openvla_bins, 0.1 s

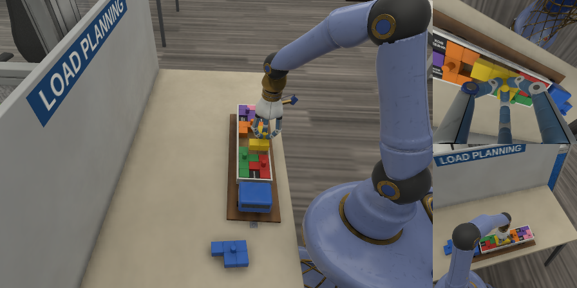R 165 -34 953, -2 74 67, -12 67 -73, 10, tips 0 -13 146, 11 6 146, -12 7 146. Base. Camera 803, 1 -69 -72

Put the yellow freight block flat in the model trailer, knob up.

128 128 129 128 128 128 0 128 128 128 128 128 128 128 128 128 128 128 128
